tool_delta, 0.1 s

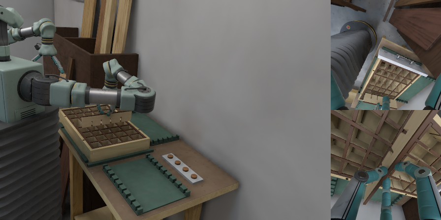R -226 562 1310, -7 99 11, -56 -13 82, 21, tips 0 -4 146, 22 14 147, -22 14 148. L -615 451 1578, 0 100 0, 0 0 100, 142, tips 0 109 127, 95 -55 129, -95 -55 129. Base. Camera 715, 4 37 93, 99 -11 0

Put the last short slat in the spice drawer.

R500550506500499500497t500515491i499487497m502486497 L500500500t500500500i501499499m499499499 B500500500
